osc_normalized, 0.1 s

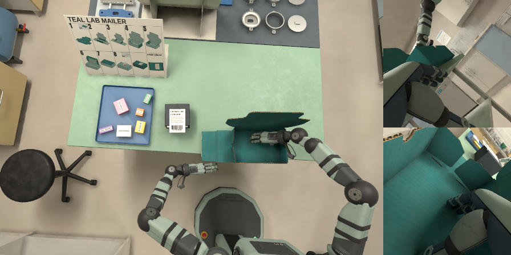R 547 -23 873, -9 3 -100, 12 99 2, 81, tips 13 -11 103, 18 88 105, 4 90 104, -11 90 102. L 399 223 779, 14 -71 -69, -13 68 -72, 81, tips 12 10 103, 18 -89 104, 4 -90 105, -11 -90 102. Base. Camera 404 333 1964, 18 0 -98, 6 -100 1

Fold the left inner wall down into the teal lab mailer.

[0.000, -0.002, 0.000, 0.000, 0.000, 0.000, -1.00, 0.000, 0.000, 0.000, 0.000, 0.000, 0.000, 0.000, 0.000, 0.000, 0.000, 0.000, 0.000, 0.071, -0.013, 0.005, 0.000, 0.000, 0.000, -1.00, 0.000, 0.000, 0.000, 0.000, 0.000, 0.000, 0.000, 0.000, 0.000, 0.000, 0.000, 0.000, 0.000, 0.000, 0.000]
